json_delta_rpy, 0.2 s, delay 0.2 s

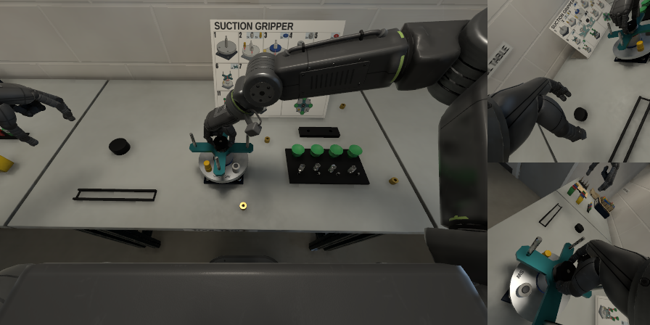R 419 61 126, 0 -2 -100, 15 99 -2, 19, tips 13 18 104, 14 62 105, 5 36 59, -8 34 52, -17 33 48. L 380 400 222, 0 0 -100, -91 42 0, 64, tips 12 -1 105, 20 -78 105, 5 -78 105, -9 -34 56, -18 -33 50. Base. Head 0 57. Camera 122 2 493, 54 0 -84, 0 -100 0

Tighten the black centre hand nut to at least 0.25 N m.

{"right": {"position": {"x": 0.6, "y": -0.4, "z": 0.7}, "rotation": {"roll": 0.6, "pitch": 0.1, "yaw": -14.7}, "grip": 0.04}, "left": {"grip": 0.80}}
